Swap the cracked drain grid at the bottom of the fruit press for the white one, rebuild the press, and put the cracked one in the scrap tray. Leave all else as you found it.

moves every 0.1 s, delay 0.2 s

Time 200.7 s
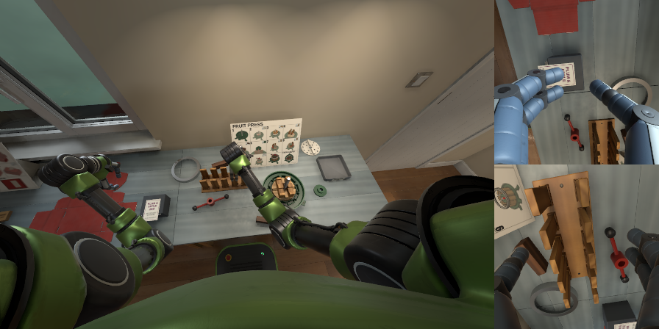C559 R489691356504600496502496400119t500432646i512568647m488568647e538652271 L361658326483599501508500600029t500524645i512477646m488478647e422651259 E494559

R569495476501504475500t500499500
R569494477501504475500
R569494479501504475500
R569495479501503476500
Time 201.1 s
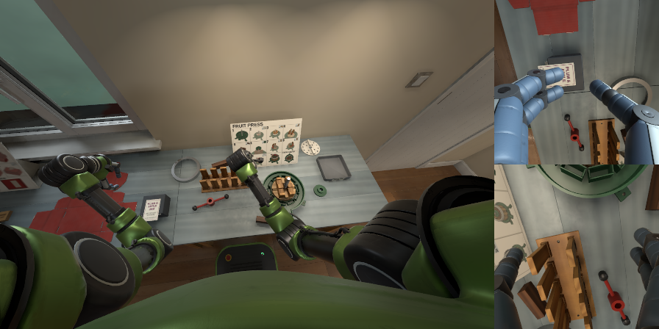C559 R510689349528596497497497400124t500429646i512570646m488569647e544654263 L360658326483599501508500600029t500524645i512477646m488478647e422651259 E494559

R568498479500502476500
R564505478501497478500
R556512479501491480500
R540517483501487486500
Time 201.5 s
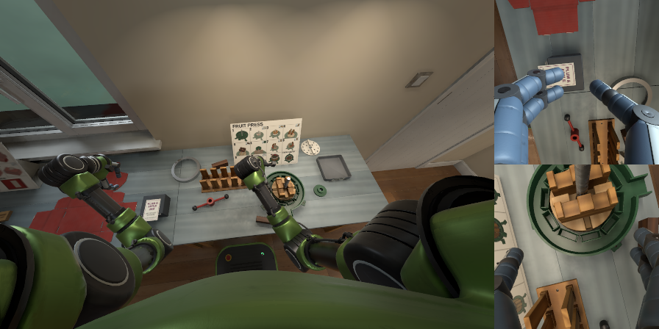C559 R532688342551586496494499400124t500429645i512570646m488569647e550656255 L360658326483599501508500600029t500524645i512477646m488478647e422651259 E494559

R524520489500485491500
R512528494500488496500
R505535497
R502538498
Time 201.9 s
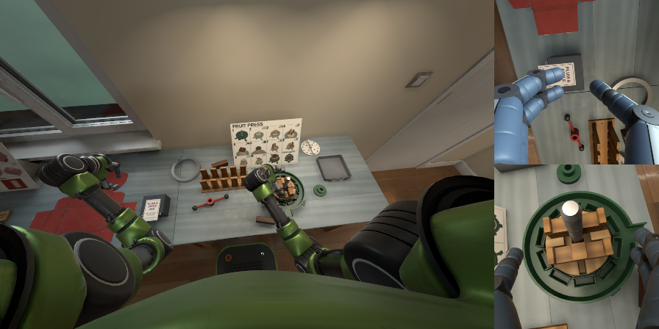C559 R544693338564577504506500400124t500429645i512570646m488569647e556656245 L360658326483599501508500600029t500524645i512477646m488478647e422651259 E494559

R500534499
R500524499
hold
hold
